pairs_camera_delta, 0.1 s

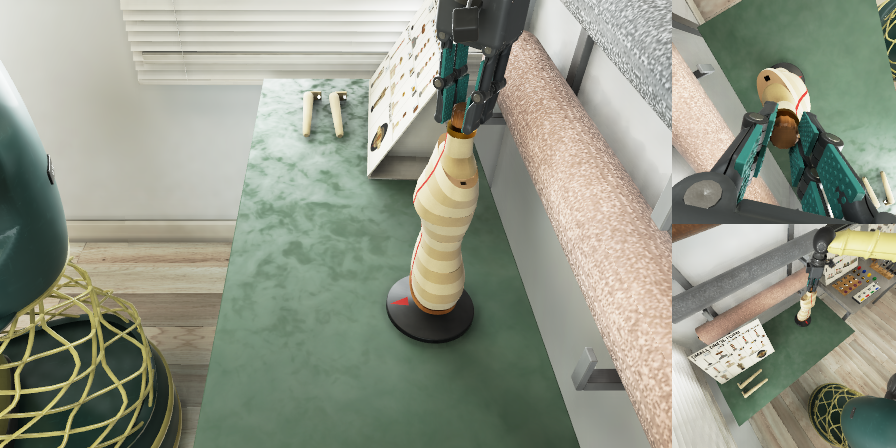R 153 -138 661, 0 75 67, -75 -44 50, 25. Base. Camera 698, 1 -75 -66

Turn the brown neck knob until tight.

position x=+0 y=+0 z=+1 grip=+15 | base forward=+0 left=+0 turn_left=+0.0
